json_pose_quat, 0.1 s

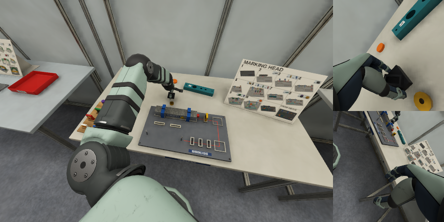R 322 -484 183, 0 0 -100, 57 82 0, 51, tips 12 8 104, 20 71 105, 5 71 105, -8 34 56. L 624 434 47, 0 0 -100, -87 -49 0, 35, tips 13 2 105, 13 -54 105, 6 -38 53, -8 -35 48. Base. Head 40 52. Camera 112 48 653, 47 40 -78, 64 -76 0
{"right": {"position": [0.322, -0.484, 0.183], "rotation": [0.001, 0.302, 0.953, 0.001], "gripper": 0.051, "thumb": [0.012, 0.008, 0.104], "index": [0.020, 0.071, 0.105], "middle": [0.005, 0.071, 0.105], "ring": [-0.008, 0.034, 0.056]}, "left": {"position": [0.624, 0.434, 0.047], "rotation": [0.001, -0.863, 0.505, 0.000], "gripper": 0.035, "thumb": [0.013, 0.002, 0.105], "index": [0.013, -0.054, 0.105], "middle": [0.006, -0.038, 0.053], "ring": [-0.008, -0.035, 0.048]}, "base": [0.000, 0.000, 0.000], "head": [0.700, 0.901]}

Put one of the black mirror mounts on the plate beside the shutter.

{"right": {"thumb": [0.012, 0.007, 0.105]}, "left": {"position": [0.625, 0.433, 0.050], "gripper": 0.020, "thumb": [0.013, -0.013, 0.106], "index": [0.015, -0.040, 0.101], "ring": [-0.008, -0.036, 0.047]}}
